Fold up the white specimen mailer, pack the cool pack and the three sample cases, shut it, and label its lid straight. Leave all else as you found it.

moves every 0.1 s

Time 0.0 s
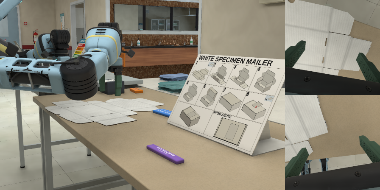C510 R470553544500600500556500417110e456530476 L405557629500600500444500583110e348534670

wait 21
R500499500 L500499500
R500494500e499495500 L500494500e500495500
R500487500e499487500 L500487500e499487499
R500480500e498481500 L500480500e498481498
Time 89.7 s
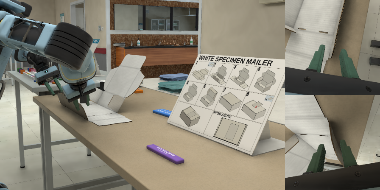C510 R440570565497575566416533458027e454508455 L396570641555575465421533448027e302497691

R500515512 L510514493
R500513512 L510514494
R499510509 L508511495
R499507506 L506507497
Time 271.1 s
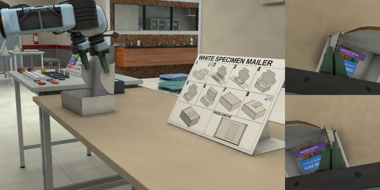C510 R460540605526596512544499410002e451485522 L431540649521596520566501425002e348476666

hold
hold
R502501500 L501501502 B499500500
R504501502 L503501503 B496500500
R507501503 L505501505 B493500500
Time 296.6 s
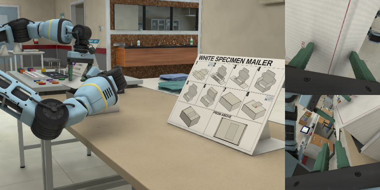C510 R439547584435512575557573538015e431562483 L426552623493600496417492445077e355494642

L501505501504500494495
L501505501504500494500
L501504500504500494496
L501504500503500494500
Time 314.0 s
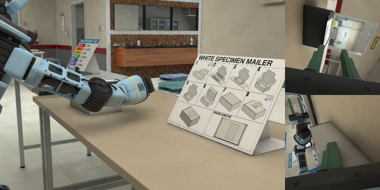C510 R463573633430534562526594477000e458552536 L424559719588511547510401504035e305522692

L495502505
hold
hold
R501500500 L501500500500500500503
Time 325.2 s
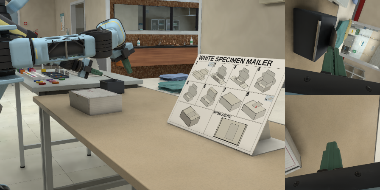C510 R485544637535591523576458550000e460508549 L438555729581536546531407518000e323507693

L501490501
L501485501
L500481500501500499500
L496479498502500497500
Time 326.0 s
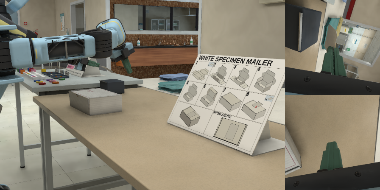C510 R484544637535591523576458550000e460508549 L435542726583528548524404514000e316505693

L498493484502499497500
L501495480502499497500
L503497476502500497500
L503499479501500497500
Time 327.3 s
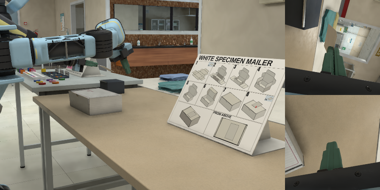C510 R482544636534592522576460550000e461508548 L435540706584522550519402511000e316507693

R490499493497500504500e501496497 L496501469499500501500
R490499493497500504500e501496497 L496501469500499501500e508496500
R489499492498501504500e501498498 L496501468500499502500e510492499
R489499492498500504500 L497498468499500501500e511493499
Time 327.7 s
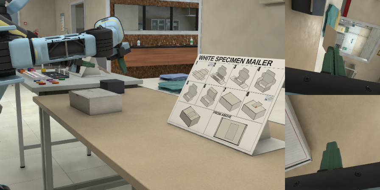C510 R478543633528594519579466551000e461506546 L433540692583524551520403512000e319506693

R489502492497500504500 L496502469499499502500
R489501493498500503500 L497501470499499502500
R490499493498500503500 L499500470
R490500492498500504500 L499501469499500501500
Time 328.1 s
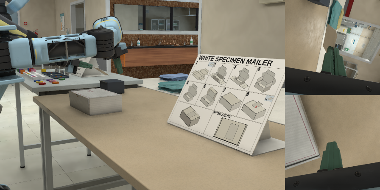C510 R473544629524596515580472553000e462507545 L432540679582526551522403514000e325504692

R490500492498500504500 L499501468499499501500e525495496
R490500492497500503500 L500501469499499501500e526494495
R489500492497500503500e501499498 L500502469499500502500e528495493
R489500493498500504500 L500501469
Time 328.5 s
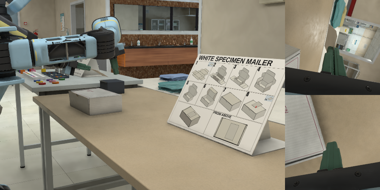C510 R468544625518598511582478554000e463508544 L431541665581529551524404516000e336503690

R490498493498500504500 L500499468500499501500
R490502492497500504500 L499503468
R490499493498500503500 L500501467499500501500e532497487
R489499493498500503500 L500500466499500501500e533496485
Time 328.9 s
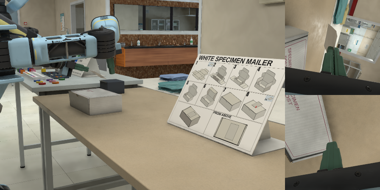C510 R464543622513599508583484554000e463507543 L431541650580530551526405517000e350502686

R489499493498501504500 L500501466499500501500e534499482
R490499493498500504500 L500503467
R491498494498500503500e500496499 L501503468499500501500
R494500496498500502500 L503504469
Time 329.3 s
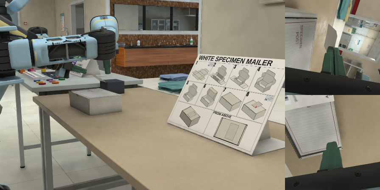C510 R459543619508600505584490554000e464508542 L432542635580532551527405518000e365502678

R497500499 L505505470500500501500
L507507471500500502500
R500500500 L511507474499500501500
L512509477499500501500
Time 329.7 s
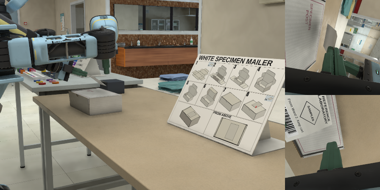C510 R459543619507600504583492554000e464508542 L435545623579534551529406519000e378505668

L511511482499500502500
L509510487
L505506494
hold
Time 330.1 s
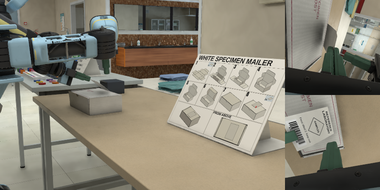C510 R459543619507600504583492554000e464508542 L439549617578536551530407519000e383509662

hold
L499500500
L500500500
L503502500
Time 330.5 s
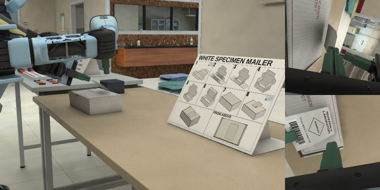C510 R459543619507600504583492554000e464508542 L439549617578536551530407519000e383509662

L505504500500501500500
L504505500
L501505501e501499499
L499506499
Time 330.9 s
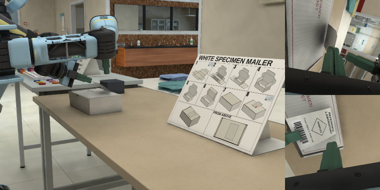C510 R459543619507600504583492554000e464508542 L440551617579536550530407519000e383509662

L497506497
L496506497
L495509497
L495510498
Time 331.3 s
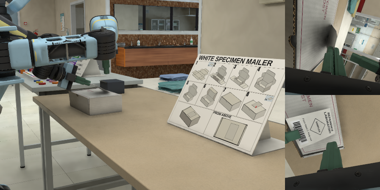C510 R459543619507600504583492554000e464508542 L439554616579536550530407519000e384511661

R500500500 L496511498
L497512499
L498512499
L498510499
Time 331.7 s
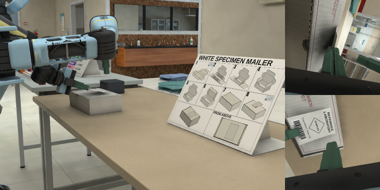C510 R459543619507600504583492554000e464508542 L437559615579536550530407519000e385515660

L499509500
L500508500
L500506500
L500504500
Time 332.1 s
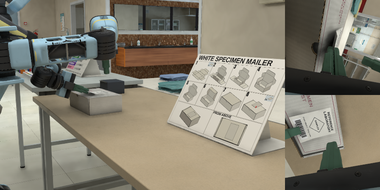C510 R459543619507600504583492554000e464508542 L437562615579536550530407519000e385517660

hold
L500500500
hold
R499501500500500500514
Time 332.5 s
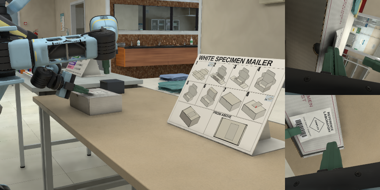C510 R459543619507600504583492554000e464508542 L437563615579536550530407519000e385518660

R496505502500500501508
R493510504500500501518
R489516506499500501500
R487520506499500502524e497507507
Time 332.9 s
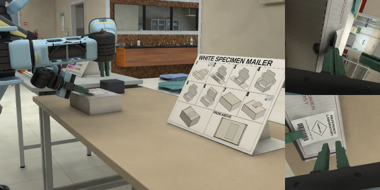C510 R456547620506600504584493554018e463511544 L437563615579536550530407519000e385518660

R488523506499500502500
R490523505499500502507
R492525505499500502500
R496524505499500501500
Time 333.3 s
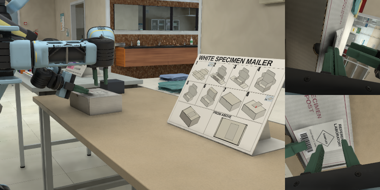C510 R451557623503600502584496555038e462516546 L437563615579536550530407519000e385517660

R498521503
R499515501
R499510500
R500506501
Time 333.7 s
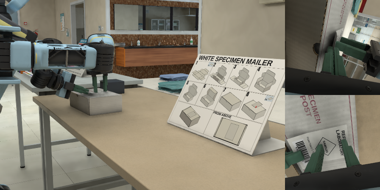C510 R450565623503600501584497555038e461520547 L437563615579536550530407519000e385517660

R500505501
R500505500
R500505500
hold
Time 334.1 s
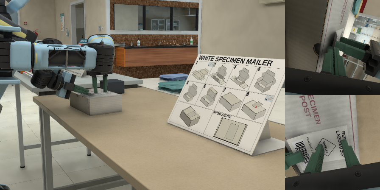C510 R450565623502600501584497555038e461520547 L437563615579536550531407519001e385517660

hold
L500497500500500499507
L500496500500500499509
L499497499500500500500
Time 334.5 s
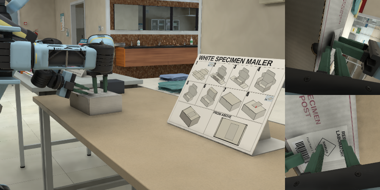C510 R450565623503600502584497555038e461520547 L437562615579536550530407520009e385517660

L497497497500500501500
L494496495498500503500
L492496495497500504500
L492497496498500505500
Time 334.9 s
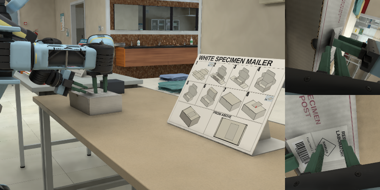C510 R450565623503600502584497555038e461520547 L435560613578540549533408522009e385516660

L493497497498501504503
L493497505
L490497514500501500504e489492514
L487496522501502498500e483489520
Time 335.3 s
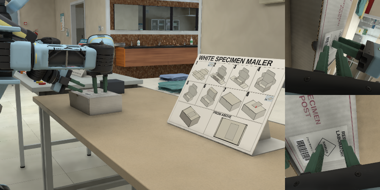C510 R450565623503600502584497555038e461520547 L432559614577543547537410523016e382515664

L487495528502503497508e475489527
L491496532e470489530
L496496534501502498507e467488528
L501497535501502498500e464489528
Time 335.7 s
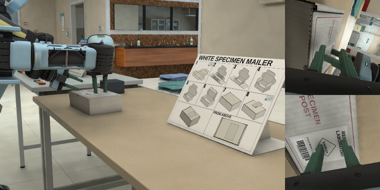C510 R450565623503600502584497555038e461520547 L427557629580539545534408520031e370510675

L505496536501502498506e462489526
L505497537501502499500e461491522
L504498536500502500507e461492520
Re501501500 L503497535500502500500e461493517
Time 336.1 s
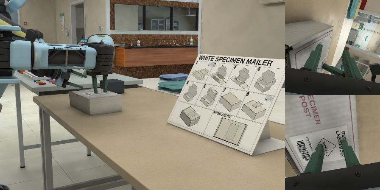C510 R450565623503600502584497555038e461520547 L428556645582537543533407517044e353506685

L502495536500501500507e461495514
L502493535500501500500e462493512
L501494534500502500508e463495509
L500494534499502500500e463495507
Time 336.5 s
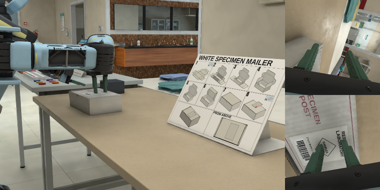C510 R450565623503600502584497555038e461520547 L429553660583537541533407516059e336503691

L498497534499501502509
L499494534499501502500
L499493534499501502508
L497492534499501502500e469504502
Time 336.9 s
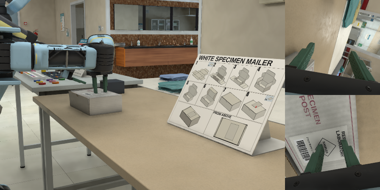C510 R450565623503600502584497555038e461520547 L428551675583540539536408517076e321502692

L495492533499501502504e470509501
L495493527
L496494518500501501500
L498496509
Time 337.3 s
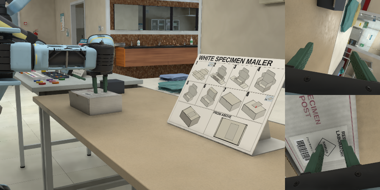C510 R450565623503600502584497555038e461520547 L426547687583542537539409517080e311504692

hold
hold
hold
R500500500
R499496500500500500495
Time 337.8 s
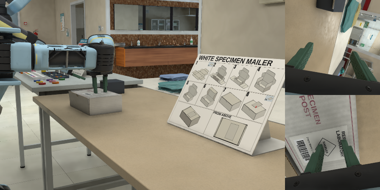C510 R450565623503600501584497555038e461520547 L426547688582542537539409517080e310504692

R496493498
R493491494500500500489
R487493490
R482496488500500500492
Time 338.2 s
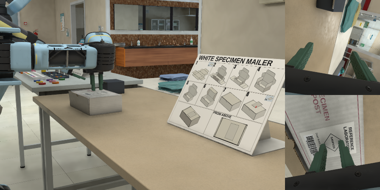C510 R446562620503600502584497555019e462519546 L426547688582542537539409517080e310504692

R481500487
R482503487e503500493
R486506490500501500500
R490508495
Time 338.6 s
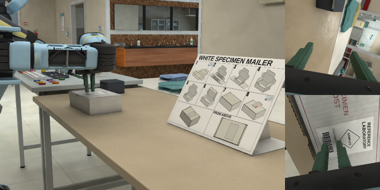C510 R439564615503600502584496554018e464519543 L426547687582542537539409517080e310504692

R495509498
R498508500
R500507500
R500506499
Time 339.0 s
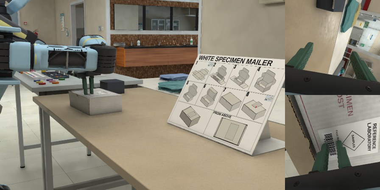C510 R438566615503600502584496554018e464521543 L426547687582542537539409517080e310504692

hold
R500507500
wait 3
R500505500
R500503500
R499503499
R498503499
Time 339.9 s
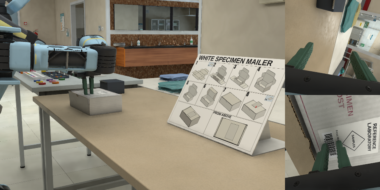C510 R438566615503600502584496554018e464521543 L426547688582542537539409517080e310504692

R496503498
R496503498
hold
R499503500
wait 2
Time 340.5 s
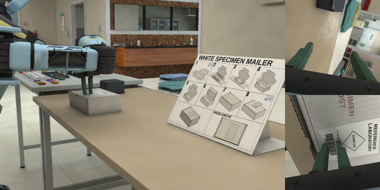C510 R437566615503600502584496554018e464521543 L426547687582542537539409517080e310504692

R499499500
R499495499500499500507
R501488500
R503483500500500499514
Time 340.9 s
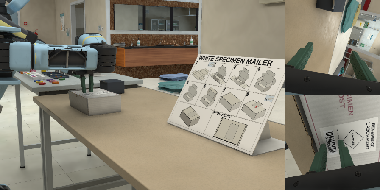C510 R437563615503600502584496555025e464520543 L426547688582542537539409517080e310504692

R505476499
R507470499501500499514e502476496
R509468497502500498500e502474494
R511468495501500498514e502474492 Le500502500
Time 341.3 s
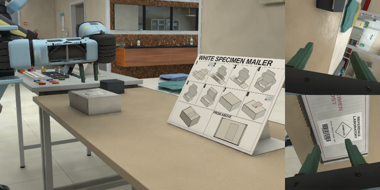C510 R441549614506600504584493555059e464511541 L426547688583542537539409517080e310504692

R513470494501500498500e502472490
R514470493501500498514e501470487
R514469492501500498500e501473486
R515472491501500498513e501482487 Le499501501
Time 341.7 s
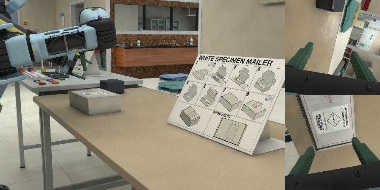C510 R447536610509599506583490554087e465499536 L426546688583542537539409517080e310504692

R516473490501500498500e501483486
R517474490501501498507e499478484
R514477491e498480486
R511486493501500499500 Le499499500
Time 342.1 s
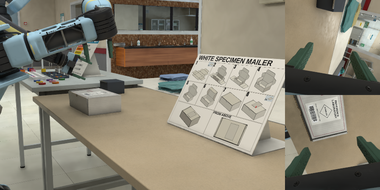C510 R453526606511599507583487554100e465491530 L426547687582542537539409517080e310505692

R506493497
hold
R500500500
hold
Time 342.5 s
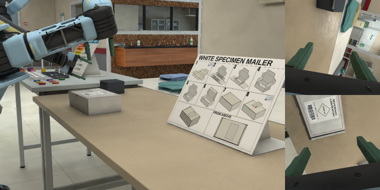C510 R454524606512599508583486554100e465490529 L426547688582542537539409517080e310505692

hold
hold
hold
hold
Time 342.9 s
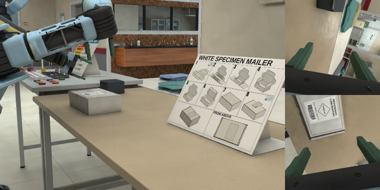C510 R454524606512599508583486554100e465490529 L426547688582542537539409517080e310505692

done
